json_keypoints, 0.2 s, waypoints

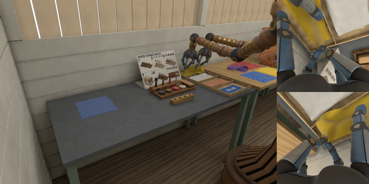R 867 -109 99, 16 1 -99, 95 27 16, 0, tips 0 3 175, 123 0 175, 1 22 175, -123 0 175. L 860 96 110, 16 0 -99, -92 -35 -15, 0, tips 0 -4 177, 128 0 172, -1 -24 175, -35 0 179. Base. Camera -379 1367 640, 79 -45 -42, -50 -86 -1
{"right": {"points": [846.8, -110.6, 217.8, 857.1, -112.2, 97.8, 876.1, -106.8, 101.0], "thumb": [0.0, 3.1, 174.6], "index": [122.8, -0.2, 174.9], "middle": [0.7, 22.4, 174.6], "ring": [-122.7, 0.1, 174.9]}, "left": {"points": [840.4, 96.1, 228.7, 850.5, 92.4, 108.8, 868.9, 99.4, 111.8], "thumb": [0.0, -4.1, 177.2], "index": [127.9, -0.1, 171.9], "middle": [-0.8, -23.7, 175.4], "ring": [-34.7, 0.1, 179.0]}, "base": [0.0, 0.0, 0.000]}

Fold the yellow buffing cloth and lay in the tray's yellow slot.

{"right": {"points": [852.3, -109.6, 211.8, 865.0, -111.4, 92.0, 883.9, -106.0, 95.6], "thumb": [0.0, 5.0, 173.0], "index": [128.7, -0.2, 170.3], "middle": [0.3, 18.5, 172.7], "ring": [-128.6, 0.1, 170.4]}, "left": {"points": [845.6, 95.8, 221.8, 858.1, 92.7, 102.1, 877.0, 99.9, 105.6], "thumb": [0.0, -7.9, 174.9], "index": [129.3, -0.1, 171.2], "middle": [-0.2, -18.1, 172.9], "ring": [-35.3, 0.1, 178.5]}, "base": [0.0, 0.1, 0.000]}
